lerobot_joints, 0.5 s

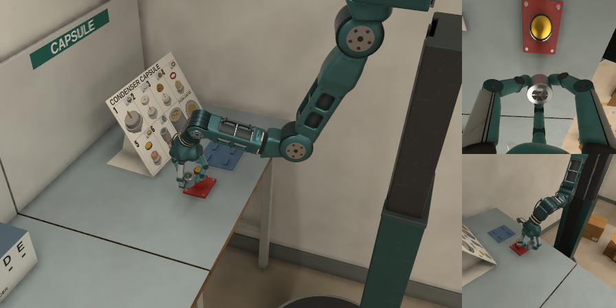R joints -16 14 91 -25 -73 -140, 511 77 101, 0 1 -100, -92 40 0, 35, tips 0 -25 152, 23 13 152, -23 13 152. Torso joints 836. Base. Camera -87 1129 1056, 32 -75 -58, -92 -40 0
{"j1.pos": -15.9, "j2.pos": 14.3, "j3.pos": 90.5, "j4.pos": -24.9, "j5.pos": -73.4, "j6.pos": -140.0, "grip.pos": 24, "thumb_x.pos": 0.0, "thumb_y.pos": -24.6, "thumb_z.pos": 151.5, "index_x.pos": 23.0, "index_y.pos": 13.3, "index_z.pos": 152.1, "middle_x.pos": -23.3, "middle_y.pos": 13.4, "middle_z.pos": 152.2, "t1.pos": 836.2, "forward.pos": 0.0, "left.pos": 0.0, "turn_left.pos": 0.0}

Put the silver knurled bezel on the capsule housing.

{"j1.pos": -1.6, "j2.pos": 12.5, "j3.pos": 93.6, "j4.pos": -11.0, "j5.pos": -67.6, "j6.pos": -164.1, "grip.pos": 14, "thumb_x.pos": 0.0, "thumb_y.pos": -14.7, "thumb_z.pos": 147.7, "index_x.pos": 6.0, "index_y.pos": 5.3, "index_z.pos": 144.1, "middle_x.pos": -6.7, "middle_y.pos": 4.2, "middle_z.pos": 144.6, "t1.pos": 836.2, "forward.pos": -0.2, "left.pos": 0.0, "turn_left.pos": 0.0}
